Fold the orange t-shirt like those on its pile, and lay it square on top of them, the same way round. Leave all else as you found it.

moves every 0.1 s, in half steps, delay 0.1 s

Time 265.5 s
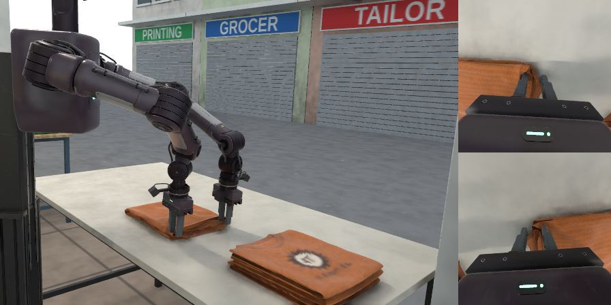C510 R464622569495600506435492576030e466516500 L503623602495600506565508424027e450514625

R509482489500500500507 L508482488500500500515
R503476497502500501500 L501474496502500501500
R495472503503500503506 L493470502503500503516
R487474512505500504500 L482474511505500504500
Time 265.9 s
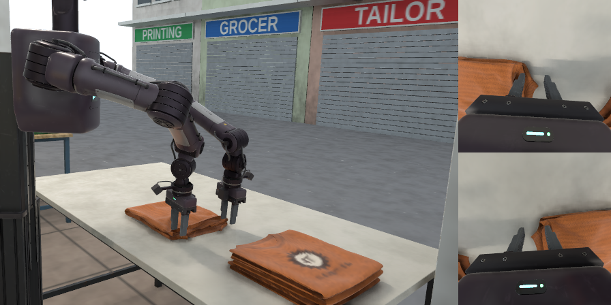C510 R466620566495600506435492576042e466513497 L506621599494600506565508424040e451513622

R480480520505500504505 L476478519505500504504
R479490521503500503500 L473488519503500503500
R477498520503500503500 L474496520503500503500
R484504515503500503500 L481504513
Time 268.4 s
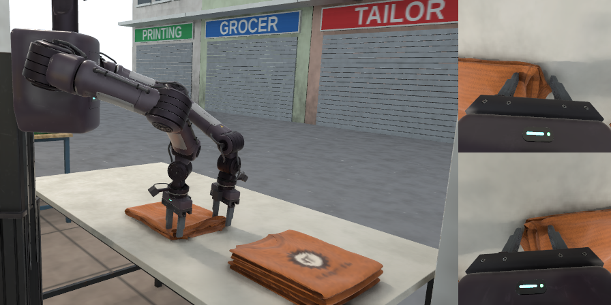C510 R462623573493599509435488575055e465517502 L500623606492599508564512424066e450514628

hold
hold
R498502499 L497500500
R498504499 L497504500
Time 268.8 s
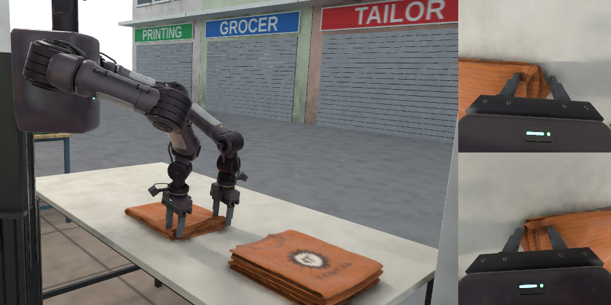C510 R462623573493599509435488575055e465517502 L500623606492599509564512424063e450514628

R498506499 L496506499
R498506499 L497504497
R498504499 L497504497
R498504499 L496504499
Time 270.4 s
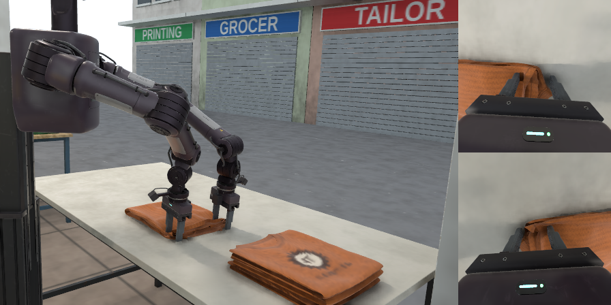C510 R462626573493599510435488575052e465519503 L500627606492599509565512425063e449517625

R496504502 L492504503
R495504503499500502490 L490504505500500500492
L493504505
R497504500498500499493 L495504503500500500493
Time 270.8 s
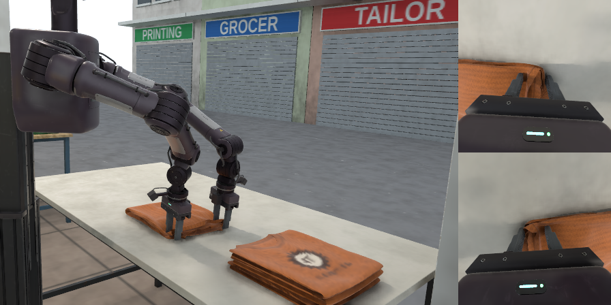C510 R461626574492599510436488575042e464519504 L499627606492599509565512425047e449516626

R496504502 L492504503
R497506500498500499496 L492504503498500499495
R496506502 L493504505
R496504502498500499494 L495504503498500499494
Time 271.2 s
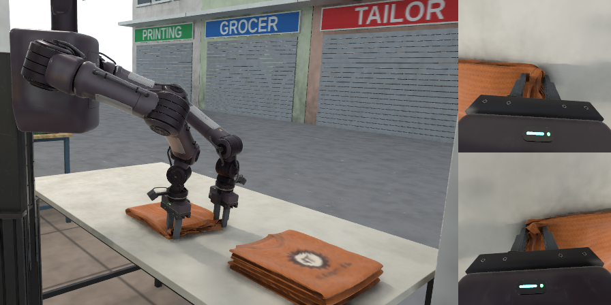C510 R461626574492599510435487575032e464519504 L498627607492599509565512425036e449516628

R496504502 L493506505
R497506500498500499495 L492506503499500502494
R496506502 L492504503
R494504500498500499495 L493506505498500499494
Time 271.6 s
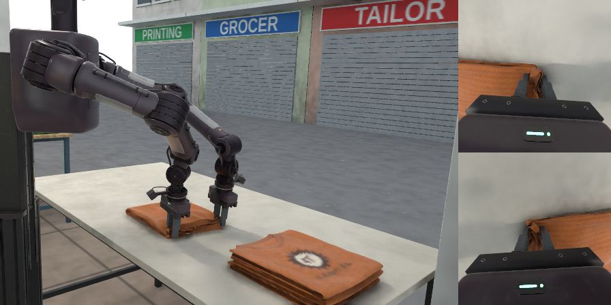C510 R460626575492599510435488575023e464520505 L498626608492599509565512425026e449516629

R494504500 L492506506
R496506502498500499493 L490506505500500500494
R495506503 L490506505
R493504502500500500495 L492506506500500500494
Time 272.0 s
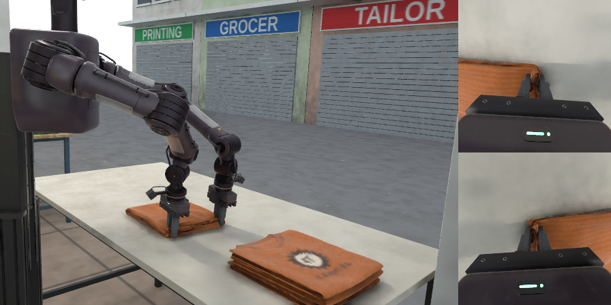C510 R460626575493599509435488575014e464520505 L497626609492599509565512425016e448515631

R493504502 L492504506
R495506503500500500494 L491506508500500500494
R493506505499500502494 L491506508
R492506503 L492506506
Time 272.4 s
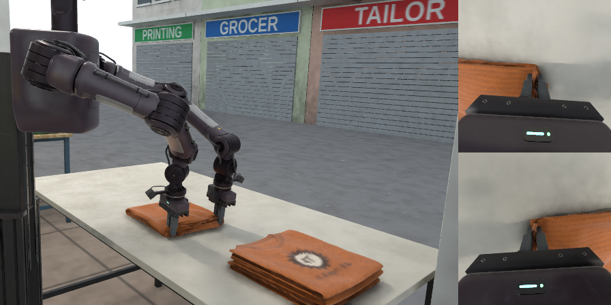C510 R459626576493599510435488575008e464520506 L497626609492599509565512425009e448515632

R492504503 L492506506
L491506508
R495506503
hold
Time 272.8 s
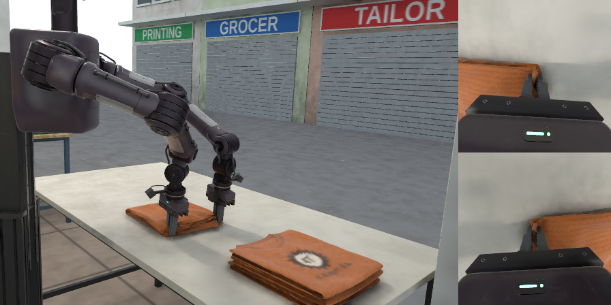C510 R459626577492599509436488576008e464520506 L496626610492599508565511425008e448515634

R494504500 L495504503
hold
hold
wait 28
R496496502498500499500 L495498503500500500500
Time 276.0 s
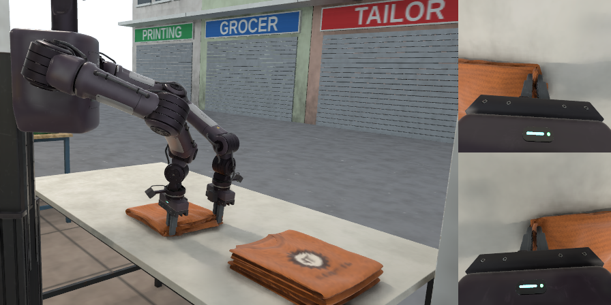C510 R459626577492599509436488576007e464520506 L496626610492599508565511425008e448515634

R497486500497500497500 L496488502498500499500
R497480500497500497500 L497480500497500497500
R498474499497500497500 L498472499497500497500
R497466497495500496500 L500466497497500497500
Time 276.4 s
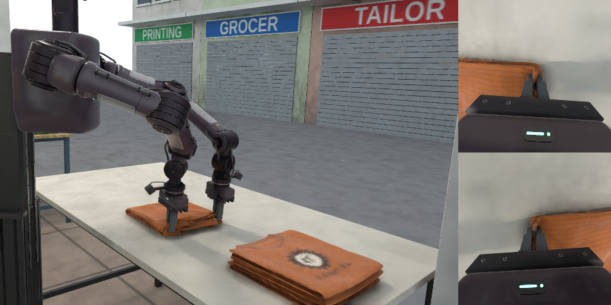C510 R458623577494600508435490576007e464519507 L496623611493600507565510424007e447513637

R498464496497500495500 L500464497497500497500
R498464496497500495500 L497464497495500496500
R500462494495500496500 L497464497495500496500
R500462497495500496500 L500462497495500496500
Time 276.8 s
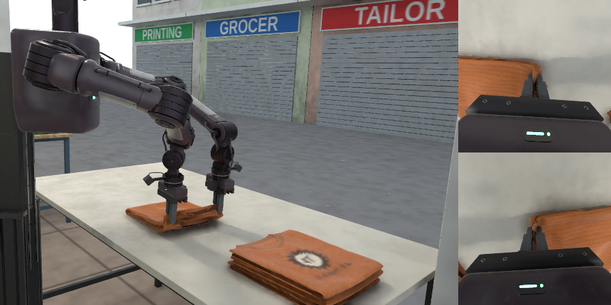C510 R458616577497600505435494576007e466515507 L496616610495600504565506424007e446509643

R498464499495500496500e505474510 L500464497497500497500
R498466499 L500466497497500497500
R500470497497500497500 L500470497497500497500
R500474497497500497500 L498474499497500497500
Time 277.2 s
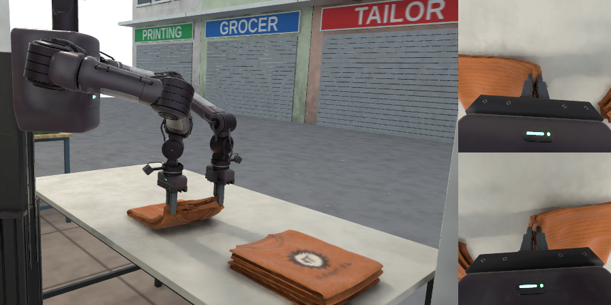C510 R459608577500600502435498576007e467510508 L496608610498600501565502424007e444505647

R498478499497500497500 L498478499
R497488497 L498488499498500499500
hold
hold
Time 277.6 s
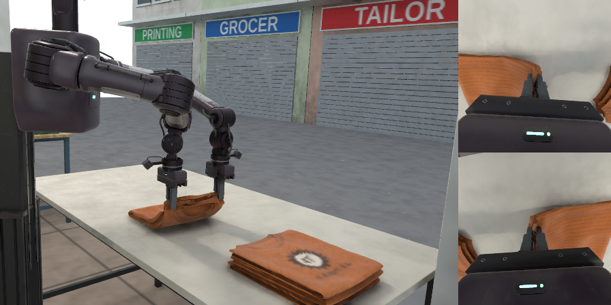C510 R459603577501600500435501576007e467508509 L496604610500600499565500424007e443503650

L497498497
hold
R500494497 L498492499
R501484496 L500484497
R504474495498498499500 L501474496
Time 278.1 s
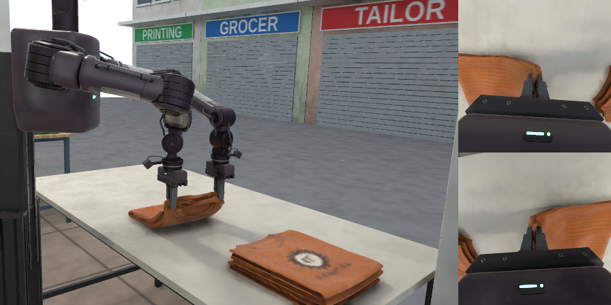C510 R459603576501600500435501576007e467508509 L496604610500600499565500424007e443502650

R504470495e504474501 L501468496500498497500
R504468495e505462507 L503466497
R504464495498500499500e504460501 L504466498
R507460495e503462503 L507462495
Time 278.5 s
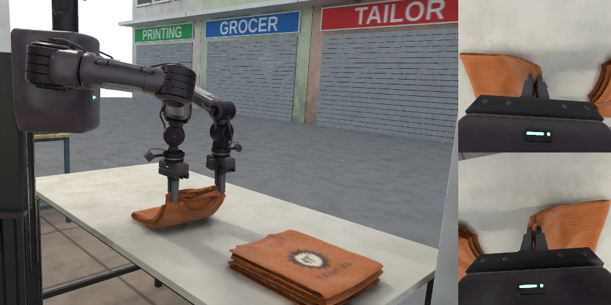C510 R460597576502600499434502575007e468502509 L497598610501600499565499424007e442500651

R508458494e502456501 L505458494498498499500e505472497
R509458492498498499500e502448501 L507454492e504466495
R508454491e499444502 L508454494e505466491
R506452490498500499500e497448497 L509454492498500499500e506468490
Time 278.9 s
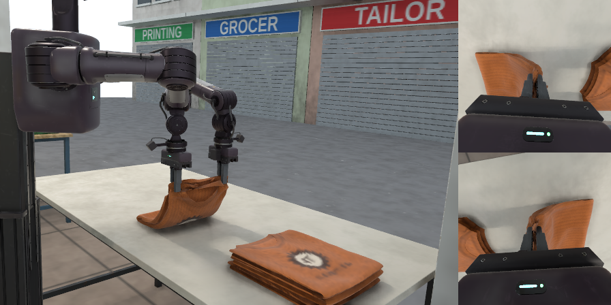C510 R462587575503600498434503575007e469492509 L499588609502600498566498425007e443494652

R509452489498500499500e497454495 L511452491e504464490
R512452492498498499500e493450496 L511450491498498499500e506464487
R512450492498498499500e491450495 L511448491e505466485
R512446489e490454494 L512446489498498499500e506466484
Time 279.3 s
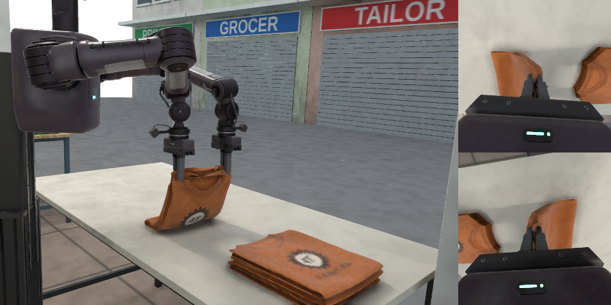C510 R465578574503600497433504574007e467480508 L502579608502600497566496425007e443486650

R513448488498500499500e488450492 L512448489e504464483
R513448488497498497500e487450494 L511448488498500499500e503466481
R513448488e487462491 L509448489e503464481
R513448488e488466487 L511448491498498499500e501466480
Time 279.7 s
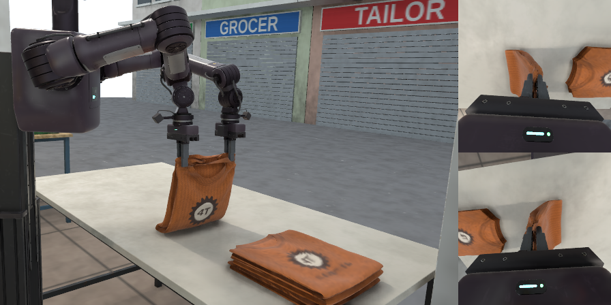C510 R468565571505600496433506574007e465469506 L505566605503600496567494426007e443478648

R515448486498500499500e482456490 L513448488e504468477
R516450485e480454493 L515450486e504466471
R516450485498498499500 L516450485500500497500e503466469
R514452483498498499500 L517452483
